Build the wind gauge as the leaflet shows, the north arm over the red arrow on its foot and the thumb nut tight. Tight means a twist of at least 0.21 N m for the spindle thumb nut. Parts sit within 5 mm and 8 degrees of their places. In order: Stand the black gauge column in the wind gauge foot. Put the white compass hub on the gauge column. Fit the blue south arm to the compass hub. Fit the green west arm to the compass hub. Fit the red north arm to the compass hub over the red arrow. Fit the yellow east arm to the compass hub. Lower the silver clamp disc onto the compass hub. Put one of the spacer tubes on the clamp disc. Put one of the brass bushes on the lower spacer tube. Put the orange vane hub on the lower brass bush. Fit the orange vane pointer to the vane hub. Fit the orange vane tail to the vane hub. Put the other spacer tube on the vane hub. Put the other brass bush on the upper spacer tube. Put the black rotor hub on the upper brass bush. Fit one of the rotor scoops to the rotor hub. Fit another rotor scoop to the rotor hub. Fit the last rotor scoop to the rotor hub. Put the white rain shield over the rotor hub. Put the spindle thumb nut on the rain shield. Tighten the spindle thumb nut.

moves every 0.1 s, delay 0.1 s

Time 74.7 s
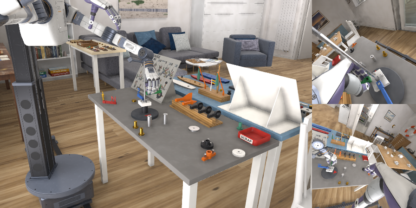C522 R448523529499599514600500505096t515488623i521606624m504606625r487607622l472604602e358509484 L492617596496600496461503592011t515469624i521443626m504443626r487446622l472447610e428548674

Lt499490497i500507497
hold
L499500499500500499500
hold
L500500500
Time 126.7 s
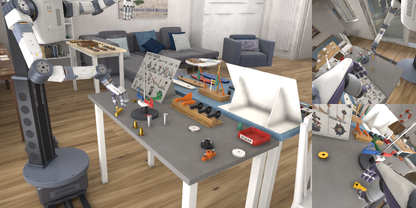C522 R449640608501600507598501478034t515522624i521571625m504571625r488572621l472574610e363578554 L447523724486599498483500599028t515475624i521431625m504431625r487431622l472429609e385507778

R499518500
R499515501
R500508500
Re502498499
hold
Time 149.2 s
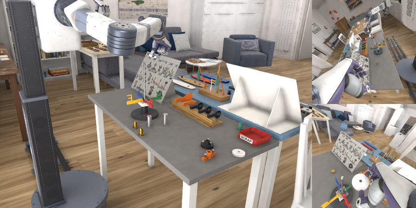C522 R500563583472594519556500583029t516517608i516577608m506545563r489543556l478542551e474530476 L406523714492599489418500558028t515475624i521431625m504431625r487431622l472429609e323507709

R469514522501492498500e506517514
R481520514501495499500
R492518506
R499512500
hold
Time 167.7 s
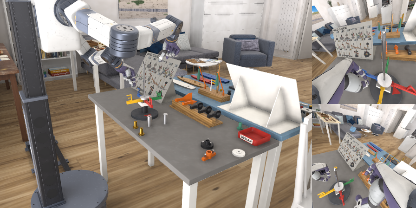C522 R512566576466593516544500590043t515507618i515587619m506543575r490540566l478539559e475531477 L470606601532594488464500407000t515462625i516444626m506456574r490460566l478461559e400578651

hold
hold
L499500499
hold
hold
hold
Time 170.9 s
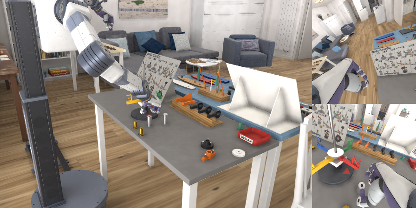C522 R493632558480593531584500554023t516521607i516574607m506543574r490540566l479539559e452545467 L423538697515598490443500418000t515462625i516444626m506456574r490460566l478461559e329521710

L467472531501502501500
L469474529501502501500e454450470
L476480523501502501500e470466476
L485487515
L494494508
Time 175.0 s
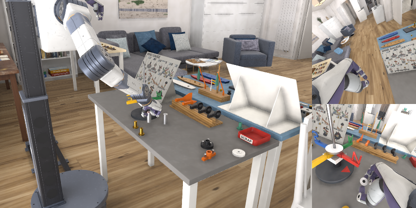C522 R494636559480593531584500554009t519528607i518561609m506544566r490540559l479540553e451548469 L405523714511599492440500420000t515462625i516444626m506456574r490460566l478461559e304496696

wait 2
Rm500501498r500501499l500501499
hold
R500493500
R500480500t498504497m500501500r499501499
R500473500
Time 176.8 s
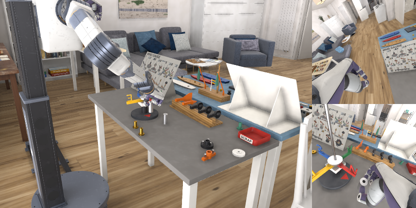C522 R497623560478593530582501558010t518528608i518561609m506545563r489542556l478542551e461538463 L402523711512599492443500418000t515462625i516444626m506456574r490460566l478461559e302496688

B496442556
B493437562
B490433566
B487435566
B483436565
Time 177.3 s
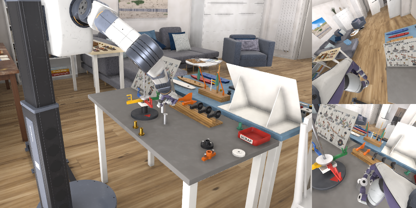C522 R513623559472593525568501573010t516528607i520561610m506545563r489542556l478542551e497538458 L389523688513599495461500408000t515462625i516444626m506456574r490460566l478461559e295496645

B481440562
R499499500 B481447556
B482456547
Rt500504497 B484465538
R499500502500501500500 B488476527
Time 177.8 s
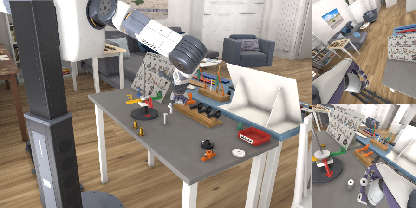C522 R524623558468593519551500586010t516528607i520561610m506545563r489542556l478542551e530538456 L375523657514599498482500402000t515462625i516444626m506456574r490460566l478461559e292495596

B493487516
R499499501500500500500
R499499502
hold
hold
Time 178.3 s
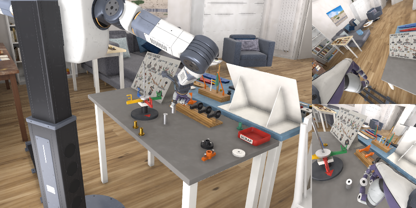C522 R525623558467593517547500588010t517527608i520561610m506545563r489542556l478542551e537538456 L371523649514599498487500401000t515462625i516444626m506456574r490460566l478461559e292496583

hold
hold
hold
hold
hold
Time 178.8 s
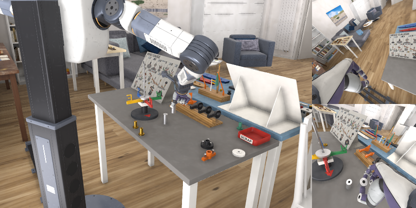C522 R525623558467593517547500588010t517527608i520561610m506545563r489542556l478542551e536538456 L372523649514599498487500401000t515462625i516444626m506456574r490460566l478461559e292496584

hold
R493488506500495500500
R486476513500490500500
R481465520500485500500t500504497
R477460523500482500500
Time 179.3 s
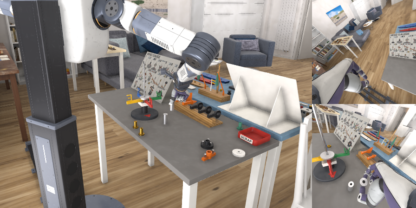C522 R523619560466593515541500591010t517527608i520561610m506545563r489542556l478542551e539536459 L372523649514599498487500401000t515462625i516444626m506456574r490460566l478461559e292496584

R474456525500481500500
R472455525500480500500
R472455524500480500500
R474454524500480500500
R475455525500481500500
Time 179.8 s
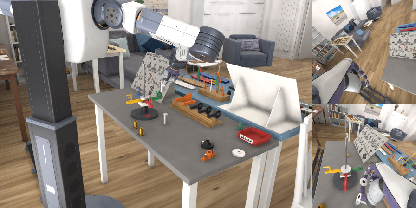C522 R510597572463593503509500600010t517527608i520560609m506545563r489542556l478542551e545533468 L371523649514599498487500401000t515462625i516444626m506456574r490460566l478461559e292496584

R475455526500481501500
R474455525500480501500
R474455525500480500500
R474455525500480500500
R475456525500481500500
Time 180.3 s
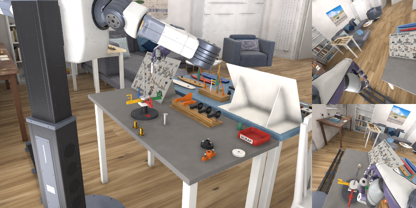C522 R497574584465593490474500597010t518527608i520560609m506545563r489542556l478542551e546544489 L372523649514599498487500401000t515462625i516444626m506456574r490460566l478461559e292496584

R475464524500481500500
R477475522500483500500t500504497i500488493
R486495514500489500500
R496509506
R501512500
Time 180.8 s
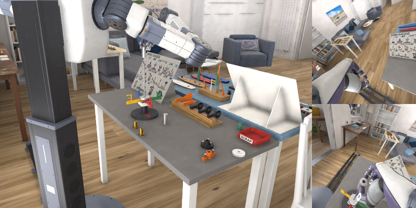C522 R485559595470593480446500584010t518527608i518560609m506545563r489542556l478542551e544547515 L371523650514599498487500401000t515462625i516444626m506456574r490460566l478461559e292496584

R501505499
hold
R499500500500500500500
hold
R500500500
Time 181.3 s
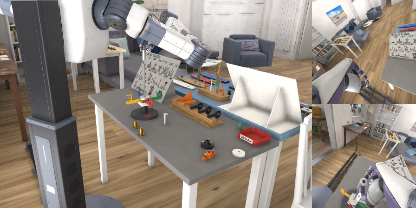C522 R486562595469593480446500584010t519527608i518560609m506545563r489542556l478542551e543548515 L372523649514599498487500401000t515462625i516444626m506456574r490460566l478461559e292496583

hold
hold
R501502500
R501505500500500499500
hold
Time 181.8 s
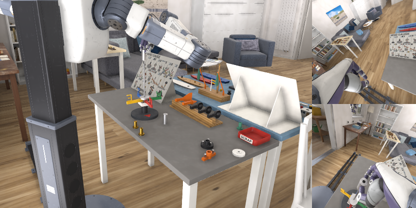C522 R486562595469593480446500584010t519527608i518560609m506545563r489542556l478542551e543548515 L372523649514599498487500401000t515462625i516444626m506456574r490460566l478461559e292496583

R500502500
R500502500
R500504499
R501506499t497504497
R501508499
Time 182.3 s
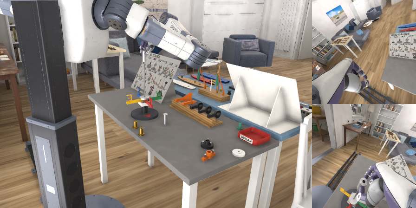C522 R486564595470593480446501584010t519527608i518560609m506545563r489542556l478542551e543549514 L372523649514599498487500401000t515462625i516444626m506456574r490460566l478461559e292496583

R501508500
R501507500
hold
hold
hold
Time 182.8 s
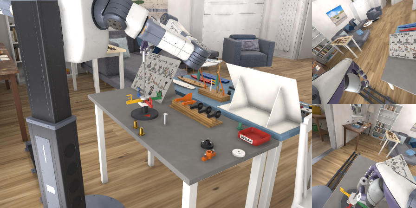C522 R486565595470593481446500584010t518528607i518560608m506545563r489542556l478542551e543549514 L371523649514599498487500401000t515462625i516444626m506456574r490460566l478461559e292496583

R500501499
R500497499
R500494499499500499500
R500493499
hold
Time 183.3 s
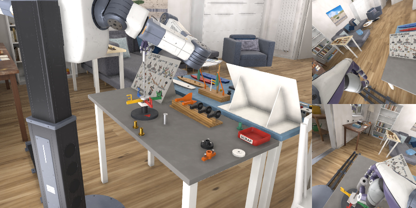C522 R486564595471593480446501584010t517528608i518560609m506545563r489542556l478542551e543549514 L372523649514599498487500401000t515462625i516444626m506456574r490460566l478461559e292496584

hold
R500499500
hold
hold
hold
hold
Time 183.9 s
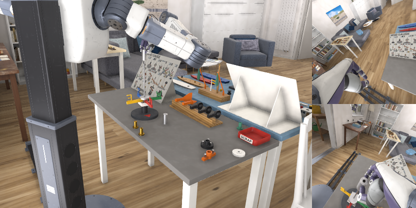C522 R486563594471594480446502584010t517528608i518560609m506545563r489542556l478542551e543548514 L372523649514599498487500401000t515462625i516444626m506456574r490460566l478461559e292496584

R500500501501500499500
R500500503503500499500
hold
hold
R500500500
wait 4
R500502500500500499500
R500505500501500499500
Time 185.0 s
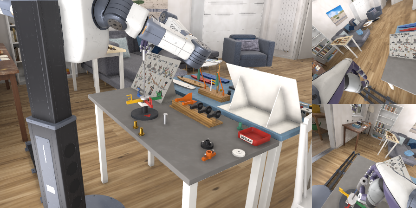C522 R486563595472594482446500584010t517528608i518560609m506545563r489542556l478542551e543548514 L372523649514599498487500401000t515462625i516444626m506456574r490460566l478461559e292496584

R499506499
R500505499
R500506500t498504496i502489494
R500508501
R500506500
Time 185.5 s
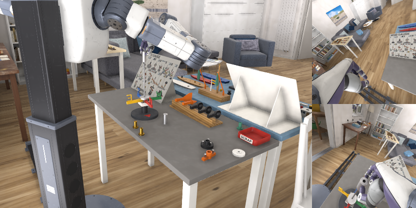C522 R486566595473595483446499584010t517528608i518560609m506545563r489542556l478542551e543549513 L371523649514599498487500401000t515462625i516444626m506456574r490460566l478461559e292496584

hold
hold
hold
hold
R500512500
R501526500
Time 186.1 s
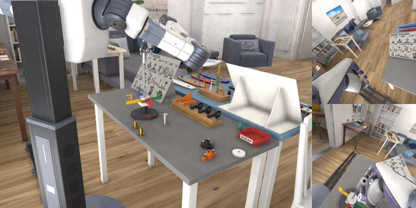C522 R486567595473595483446499584010t517528607i518560609m506545563r489542556l478542551e543550513 L371523649514599498487500401000t515462625i516444626m506456574r490460566l478461559e292496584

R501535500
R501537500
R501539500
R501540499
R501539500
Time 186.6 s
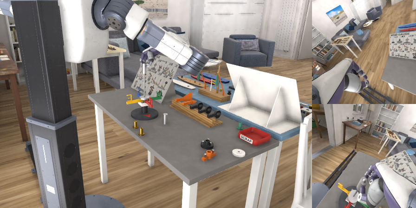C522 R486584595472595483446500584010t517528607i518560609m506545563r489542556l478542551e540555509 L371523649514599498487500401000t515462625i516444626m506456574r490460566l478461559e292496583

R501539501
R501539500
R500539499
R500538499
R500535499
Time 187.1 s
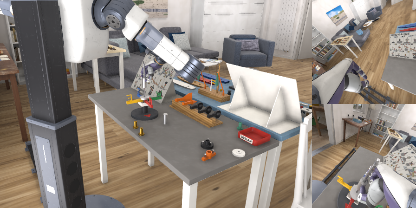C522 R486604595472595483446500584010t517528607i518560609m506545563r489542556l478542551e536562506 L371523649514599498487500401000t515462625i516444626m506456574r490460566l478461559e292496583

R501528499
R501519500
R501510500
hold
hold
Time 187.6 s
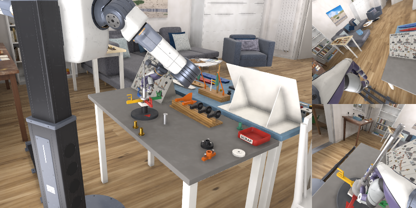C522 R486616595472595483446499584010t517528607i518560609m506545563r489542556l478542551e532566505 L371523649514599498487500401000t515462625i516444626m506456574r490460566l478461559e292496584

Rt499502499i501494498
R501501499t500499500i500499500
Rt500498500i500502500
Rt499495500i499504499
Rt499490501i499513499m500499503r500499502l500499501
Rt499493500i498514499m500499506r501497503l501497503
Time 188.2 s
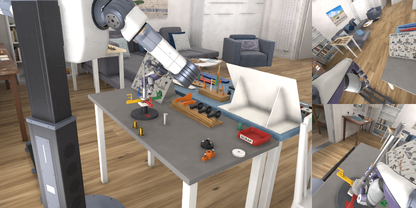C522 R486617595473595483446500584016t516524607i518564608m506545563r489542556l478542551e532566505 L371523649514599498487500401000t515462625i516444626m506456574r490460566l478461559e292496584

Rt500498499i499509499r500499506l501498505
R499499501i500502500m500500506r500499504
R500493501t501502499i500498500m500500505r500500503l500500502
R502483502m500499505r500500502l500500502
R510479507r500500502
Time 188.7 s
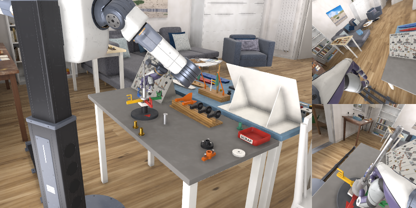C522 R486615595473595483446500584024t516520607i516574608m506544572r490540562l479539556e533565505 L371523649514599498487500401000t515462625i516444626m506456574r490460566l478461559e292496583

R521481514r500500502l500500502
R526488516r500500502l500500502
R522492514r500500502
R514496509
hold
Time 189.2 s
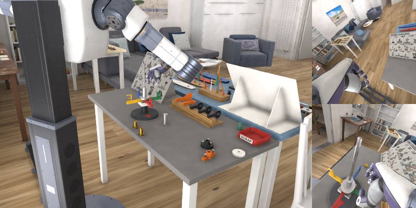C522 R496608602472595483446499584022t517521606i516573608m506543574r490540565l478539559e535562510 L372523649514599498487500401000t515462625i516444626m506456574r490460566l478461559e292496584

hold
hold
R500500500
R502499499t500502500i500499500
R512492495t500503499i500497499m500500499
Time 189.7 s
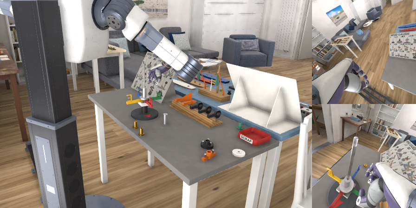C522 R497607602473595483446500584022t517521606i516573608m506543574r490540566l478539559e535562510 L372523649514599498487500401000t515462625i516444626m506456574r490460566l478461559e292496584

R523484489500499500500t500503500i500496500m500501500
R531476478500498500500i500497499
R530473467499497501500i500499500m500500501
R519476456499496501500t500501499i500498499m500500499
R505481448499494501500t500499500i500500501m500499500
